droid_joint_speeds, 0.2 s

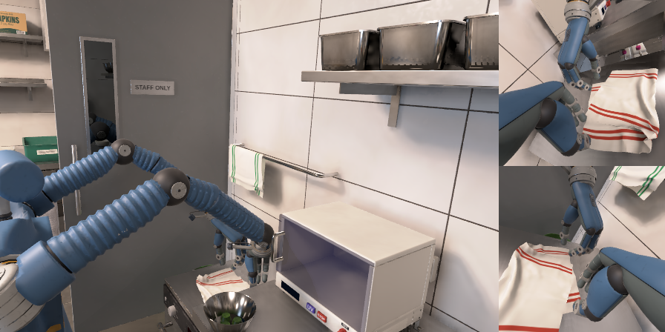R joints 122 -6 -1 69 54 -39 -89, 834 -103 56, 0 -1 -100, 57 82 -1, 35, tips 26 44 198, 37 105 200, 7 105 199, -22 106 194. L joints 121 4 17 71 23 -30 -72, 827 87 55, 0 1 -100, -57 82 1, 35, tips 26 -44 198, 37 -105 200, 7 -105 200, -22 -106 194. Torso joints 90. Camera 90 -1157 859, 54 81 -23, 84 -54 4

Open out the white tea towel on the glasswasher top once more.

[-0.10, -0.03, 0.01, -0.07, 0.01, 0.06, 0.04, 0.77, 0.000, 0.000, 0.000, 0.000, 0.000, 0.000, 0.000, 0.000, 0.000, 0.000, 0.000, 0.000, -0.11, 0.04, 0.07, -0.06, -0.02, 0.04, -0.09, 0.77, 0.000, 0.000, 0.000, 0.000, 0.000, 0.000, 0.000, 0.000, 0.000, 0.000, 0.000, 0.000, 0.000]
